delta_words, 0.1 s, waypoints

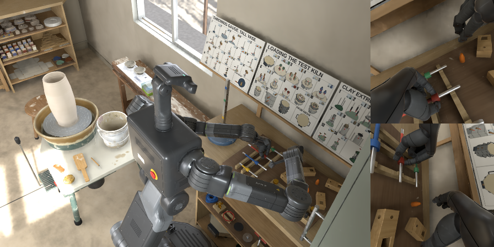R 551 1207 1051, 52 85 7, -1 -8 100, 96, tips 15 -12 123, 21 106 124, 4 106 125, -13 107 122, -28 104 102. L 421 1272 1157, 17 97 -19, -75 0 -66, 6, tips 15 -31 124, 16 -60 126, 6 -44 74, -10 -40 66, -21 -40 59. Base. Camera 1315, 0 67 74, 100 0 0

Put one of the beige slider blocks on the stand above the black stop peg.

R right 0 tipaway 0t500500500 L up 8 tipaway 0 close 6t501485496i502514495m500500495r500500496l500500497 B500500500
